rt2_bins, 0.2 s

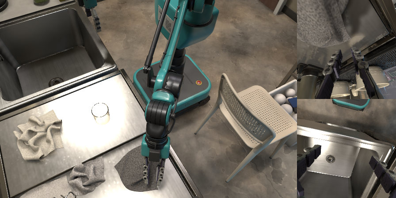R 530 35 113, 0 0 -100, 0 100 0, 116. L 621 792 56, 27 39 -88, -82 57 0, 25. Camera 736 978 856, -26 -49 -83, -88 47 0

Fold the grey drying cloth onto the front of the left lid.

0 128 128 128 128 128 128 0 129 130 117 127 128 131 200
